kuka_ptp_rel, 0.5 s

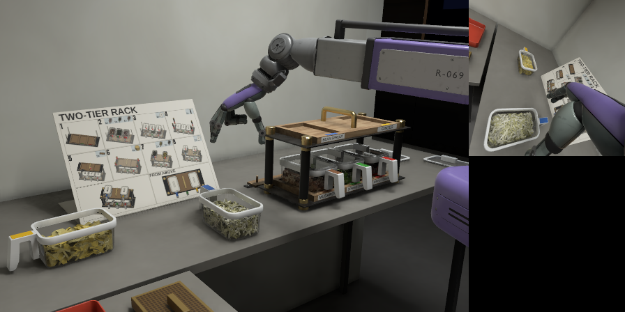R joints -35 93 95 24 -65 -44, 543 437 1025, 1 -1 -100, 29 96 -1, 93, tips 15 -10 122, 24 104 119, 6 105 123, -8 32 79, -18 32 70. Torso joints 692. Base. Camera -477 664 1274, 94 -20 -27, -21 -98 0

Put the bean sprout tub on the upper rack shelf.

PTP_REL {A1 0.34, A2 -5.48, A3 37.9, A4 8.25, A5 -5.64, A6 -21.97}
